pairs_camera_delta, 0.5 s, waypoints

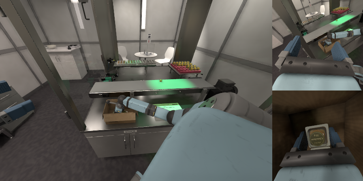R -181 208 814, -41 77 49, -8 -57 82, 63. L -363 18 271, 39 -47 80, 83 55 -8, 94. Camera 1319, 0 -82 -57

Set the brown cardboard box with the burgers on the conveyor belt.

R: position x=+0 y=-18 z=-13 rotation rx=+0.0 ry=+0.0 rz=+0.0 grip=+17 | L: position x=+3 y=+5 z=+9 rotation rx=+0.0 ry=-1.4 rz=+1.1
